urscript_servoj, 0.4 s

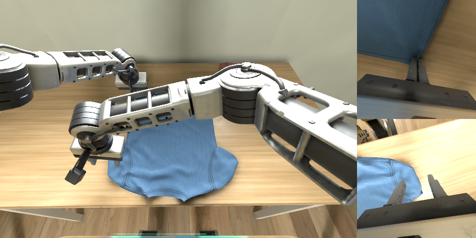R joints 71 -18 -102 77 -108 68 -82, 291 212 861, 0 21 -98, 0 98 21, 55. L joints 76 20 -107 54 -101 51 -138, 610 171 816, 29 0 -96, 0 100 0, 2. Torso joints 461. Base. Head 0 54. Camera 112 0 1324, 58 0 -81, 0 -100 0
servoj([1.2404, -0.3081, -1.7878, 1.3382, -1.8835, 1.1862, -1.4226]) # right
rq_move(127) # right
servoj([1.3182, 0.3477, -1.8598, 0.9341, -1.7597, 0.8961, -2.4064]) # left
rq_move(250) # left
set_torso([0.461])
set_base([0.000, 0.000, 0.0000])
set_head([-0.0009, 0.9502])

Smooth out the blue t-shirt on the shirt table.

servoj([1.1898, -0.3331, -1.8323, 1.2459, -1.8932, 1.1485, -1.4768]) # right
rq_move(164) # right
servoj([1.3105, 0.3410, -1.8596, 0.9216, -1.7567, 0.8916, -2.4129]) # left
rq_move(251) # left
